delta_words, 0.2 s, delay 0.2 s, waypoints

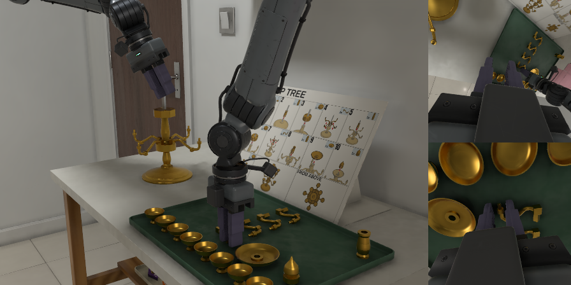R 25 430 909, 0 100 0, -55 0 84, 22. L -127 172 1210, 41 91 -8, 72 -38 -57, 24. Base. Camera 450, -1 25 97, 100 2 0

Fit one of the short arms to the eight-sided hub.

R left 1 L right 6 up 5 near 4 ccw 2 B500501500
